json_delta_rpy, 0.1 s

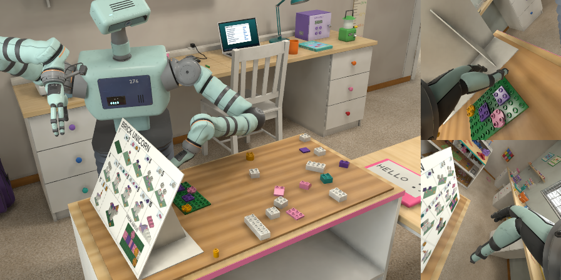R 516 -152 332, 3 0 -100, 100 0 3, 81, tips 13 -10 103, 18 89 104, 3 89 105. L 424 153 51, 0 0 -100, -40 91 -1, 45, tips 59 -49 90, 22 -107 94, 5 -107 103. Base. Camera 1622 111 797, -89 12 -45, 15 99 -4

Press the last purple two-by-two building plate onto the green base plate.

{"left": {"grip": 0.30, "thumb": {"thumb_x": -2.3, "thumb_y": -2.7, "thumb_z": -2.1}}}
